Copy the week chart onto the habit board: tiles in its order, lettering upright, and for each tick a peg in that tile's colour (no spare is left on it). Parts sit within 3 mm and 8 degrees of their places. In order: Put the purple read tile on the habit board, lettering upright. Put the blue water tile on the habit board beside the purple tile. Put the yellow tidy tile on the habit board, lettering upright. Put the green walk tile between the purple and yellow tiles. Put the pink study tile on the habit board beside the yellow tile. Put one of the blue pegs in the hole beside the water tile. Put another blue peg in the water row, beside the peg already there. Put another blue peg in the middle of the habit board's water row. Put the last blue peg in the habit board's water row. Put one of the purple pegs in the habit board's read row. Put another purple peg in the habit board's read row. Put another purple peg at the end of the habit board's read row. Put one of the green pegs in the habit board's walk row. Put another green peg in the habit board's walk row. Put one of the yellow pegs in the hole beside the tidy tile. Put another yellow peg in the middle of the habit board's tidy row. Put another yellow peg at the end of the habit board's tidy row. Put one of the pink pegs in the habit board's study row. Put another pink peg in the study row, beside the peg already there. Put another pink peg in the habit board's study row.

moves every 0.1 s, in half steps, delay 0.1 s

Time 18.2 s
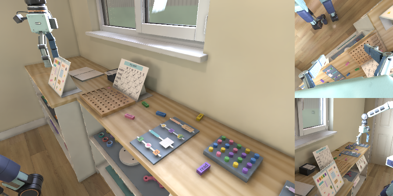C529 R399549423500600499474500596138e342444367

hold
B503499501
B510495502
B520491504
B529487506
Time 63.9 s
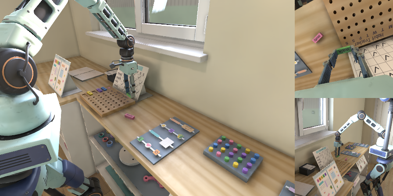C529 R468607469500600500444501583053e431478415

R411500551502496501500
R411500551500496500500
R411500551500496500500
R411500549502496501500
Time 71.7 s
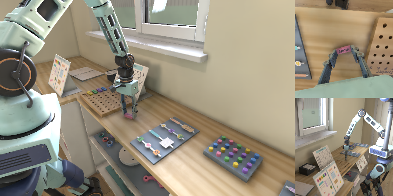C529 R474620434500600500415500553053e446472403

R500458500
R500460500
R500470500
R500484500
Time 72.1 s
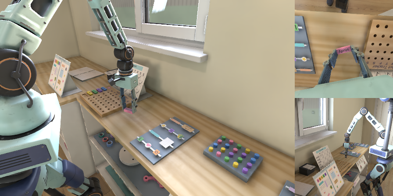C529 R474612434500600500415500553053e443467399

hold
hold
hold
R487494510
R472488520500502500500
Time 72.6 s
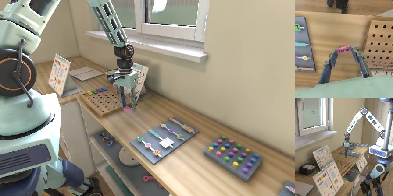C529 R473611434500600500415500553053e442466399

R450482535500506500500
R434480548500508500500
R423484556500510500500
R419492561500510500500
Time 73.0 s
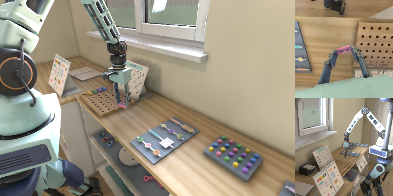C529 R462608443500600500418500557053e432465402

R417498560500508500500e441510527
R420500559500508500500e443514526
R418500558501510503500e446516525
R417500560501510503500e448518524
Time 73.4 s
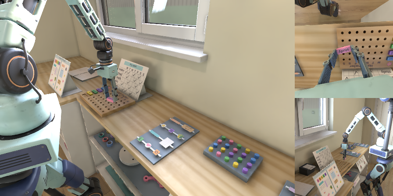C529 R444607456501600499422501563053e419468408

R417500560502508501500e451520522
R417502560502508501500e452522521
R419502561502510501500e452526521
R420502559500510500500e455528520
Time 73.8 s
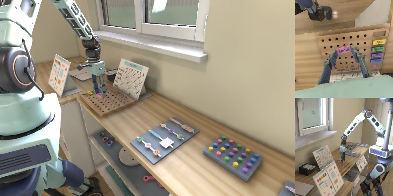C529 R425607470500600500427500568053e407473413

R418500558500508500500e455530520
R417500560502508501500
R421502557502510501500
R426506555502510501500
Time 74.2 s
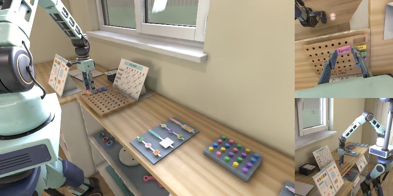C529 R408607483501600500432501573053e397481418

R444518543502508501500
R466530524502506501500
R484530511
R497520503
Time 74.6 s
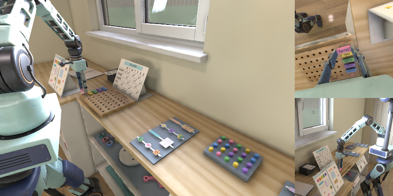C529 R397612491501600500436501577053e393489421

R502510501
hold
hold
R500500500500502500500
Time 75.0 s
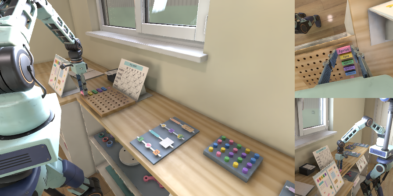C529 R397614491500600500436500577053e393489422

hold
hold
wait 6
R504508502
R506518502
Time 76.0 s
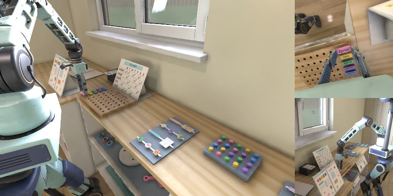C529 R397615491500600500437500578053e393490422

R506520502499498502500
R502516501
R500514500500500500500
R498516499
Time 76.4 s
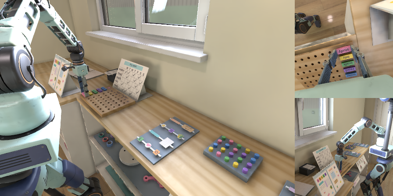C529 R398617491500600500437500577053e394492423

R500516500
hold
hold
hold
R500506500500500500515
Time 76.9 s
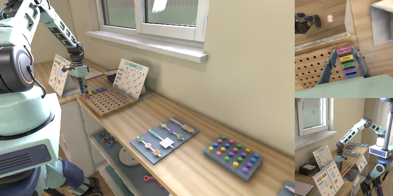C529 R398619491500600500437500577053e394493424

R500506500500500500509
hold
hold
R501490498
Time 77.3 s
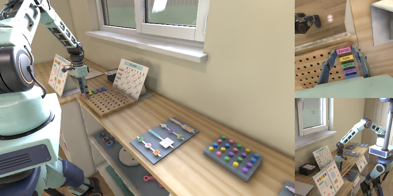C529 R398619492500600500437500577062e394493424

R501472498
R509452493500498500462
R528440480500496500500
R554448465500492500500
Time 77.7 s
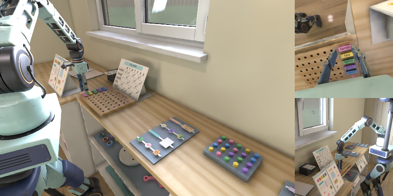C529 R401610489500600500435500576044e395486420

R577474448500490500500
R587496440500488500500
R588500438498488499500
R587498440498490499500
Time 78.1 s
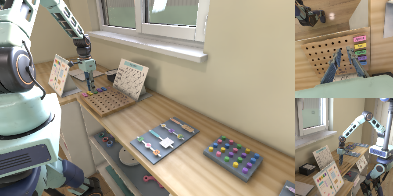C529 R419607477500600500429500571024e406475415

R590498438498490499500e546472479
R590500438498488499500e546476479
R590500437498488499500e553478479
R590500438500488500500e555480478
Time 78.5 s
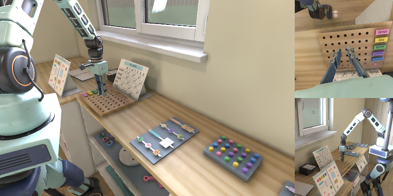C529 R438607463500600500423500564024e417470410

R590500438500488500500
R588500438498488499500
R590498438498488499500
R590498438498488499500
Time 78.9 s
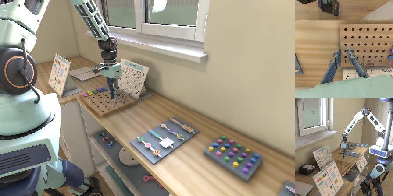C529 R458606449499600500418500557024e430466404

R590500438499490497500
R588500438501490498500
R588498438500488500500
R590498438498488499500
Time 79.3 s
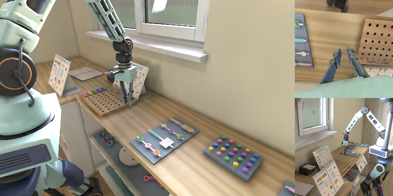C529 R477606435500600500413499549024e443465397

R590500438498488499500
R587500440500490500500
R590500438501490498500
R590500437499488497500
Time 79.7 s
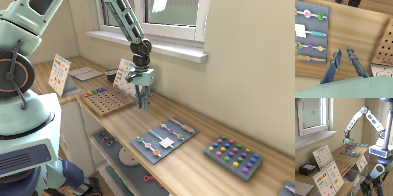C529 R497606421500600500409500541024e455466389

R590498438498488499500
R588500438500488500500
R588500438501488498500e544518469
R588498438499490497500
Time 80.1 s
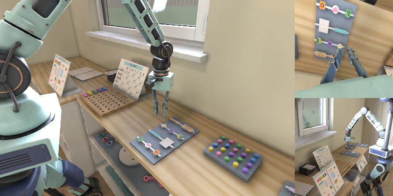C529 R517606407500600500405500532024e466469381

R589498440498490499500
R590500438500488500500
R590500437501488498500
R589500436501488498500
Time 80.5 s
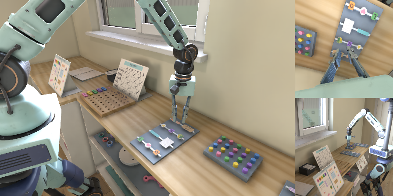C529 R536606394499600500403499524024e477475373

R587500440501488498500
R589500440499490497500
R590498438499490497500
R578506446500490500500
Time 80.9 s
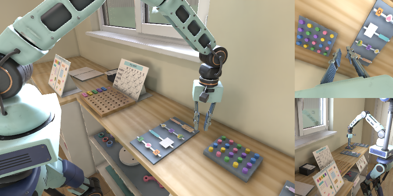C529 R556606380500600500401500516024e486484364

R557520459500490500500
R534526477501492498500
R515522491
R503514497
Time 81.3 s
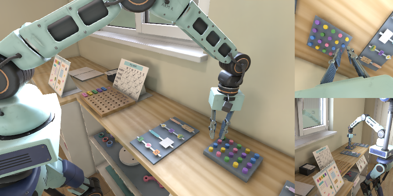C529 R564610374499600500401499510024e492492360

R500508500499500497500
R500502500
hold
hold
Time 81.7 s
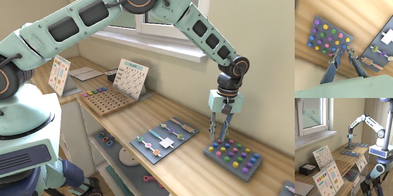C529 R564611374500600500401500510024e492492361

hold
R499508497
R499516493
R499520493
R500520496
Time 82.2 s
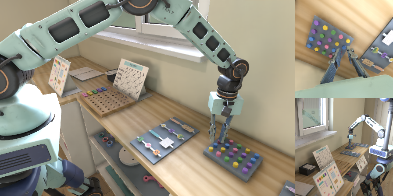C529 R564614373500600500401500510024e493494360

R498520499
R500520500
R500518500
R500516500
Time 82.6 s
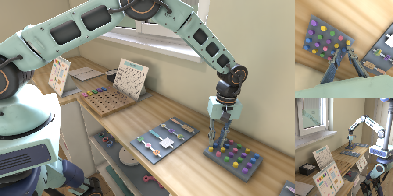C529 R564618373500600500401500510024e494496360

R500510500
hold
hold
R500500500500498500484
hold
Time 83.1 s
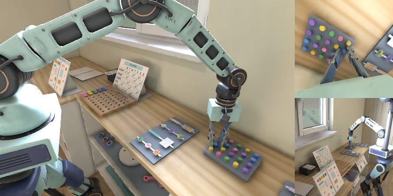C529 R564620373500600500400500510024e494497360

hold
hold
hold
hold
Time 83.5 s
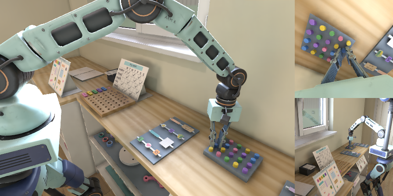C529 R564620373500600500400500509015e494497360

R500498500
R500490500
R500478500
R500466500
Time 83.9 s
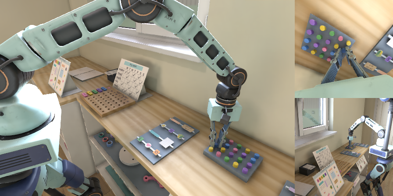C529 R564618373500600500400500509014e494495360

R500460500
R500464500
R500474500
R500486500
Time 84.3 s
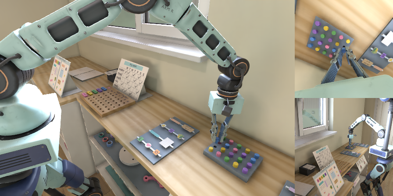C529 R564610373500600500400500509014e492491360

hold
hold
hold
R488496512500502500500
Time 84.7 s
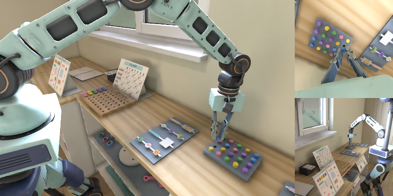C529 R564609373500600500400500509014e491491360

R470492529500504500500
R451490548500506500500
R436490562499508502500
R429492569499508502500e462464549
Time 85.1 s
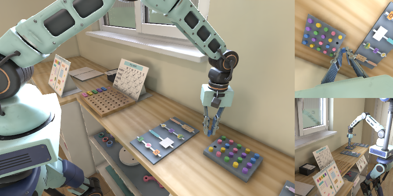C529 R554607382500600500401500514014e486484365

R424496574499508502500
R424500574499508502500
R424500574502508501500
R424500574502508501500
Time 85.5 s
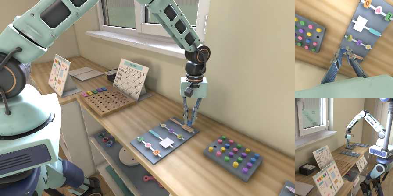C529 R538607399500600500402500520014e477477375

R424500574499508502500
R426500575499508502500
R424500574501508503500
R423500573502508501500
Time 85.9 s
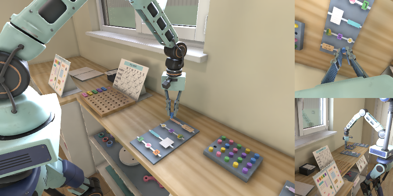C529 R521607415500600500403500526014e468473384

R424500574500508500500
R424500574499508502500
R424500574501508503500
R425500572502508501500
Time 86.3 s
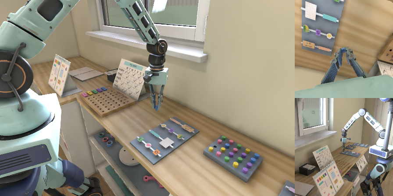C529 R505607431499600500405500532014e459472393

R424498574500508500500
R424498574500508500500
R424500574502508501500e449506543
R425502572502508501500e449508541
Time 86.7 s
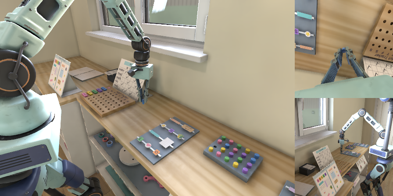C529 R488607448500600500408500538014e448472402

R424500574500508500500e454512537
R425500572500508500500
R424500574502508501500
R425500572502508501500
